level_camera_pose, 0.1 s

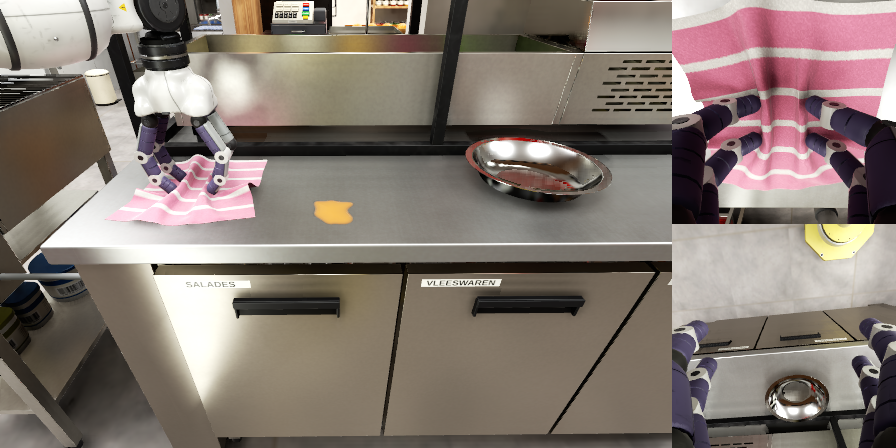R 473 45 314, 0 100 0, -100 0 7, 202, tips 29 -117 235, 29 116 235, -29 116 235, -29 -116 235. L -317 378 729, 0 100 0, 100 0 0, 59, tips 29 41 234, 29 -44 234, -29 -45 234, -29 46 234. Camera 1302, 0 57 82, 100 0 0
R618511328500600500400500507202t500500500i500500500m500500500r500500500 L421594432500600500600500500059t500500500i500500500m500500500r500500500

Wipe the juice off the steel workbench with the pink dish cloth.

L425595431500600500600500500052t500496500i500505500m500504500r500496500
